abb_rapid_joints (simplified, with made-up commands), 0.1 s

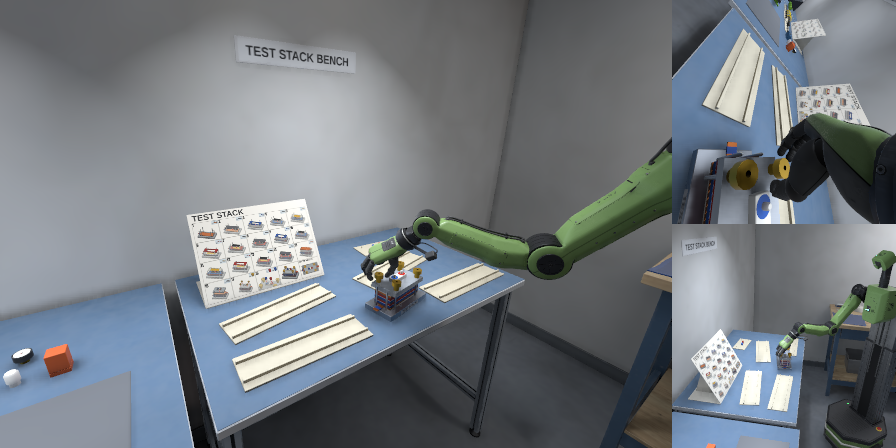R joints 35 3 70 -62 -33, 691 -214 112, 17 -38 -91, 91 41 0, 36, tips 15 21 124, 24 72 125, 6 72 126, -10 40 66. Torso joints 790. Base. Camera 539 613 559, 32 -89 -32, -94 -34 1
MoveAbsJ [34.7,3.2,70.4,-61.7,-33.4], v10, fine, tool0;
g_MoveTo 35.6;
Set_thumb [14.6,21.4,124.1];
Set_index [23.8,71.9,125.2];
Set_middle [5.8,72.1,125.6];
Set_ring [-9.7,40.1,65.7];
Set_torso [789.6];
Set_base [0.0,0.0,0.0];

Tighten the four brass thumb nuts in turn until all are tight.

MoveAbsJ [34.6,3.2,70.5,-61.8,-33.2], v10, fine, tool0;
g_MoveTo 35.9;
Set_thumb [14.3,20.4,124.4];
Set_index [24.3,72.4,125.2];
Set_middle [5.8,72.1,125.7];
Set_ring [-9.7,40.3,65.4];
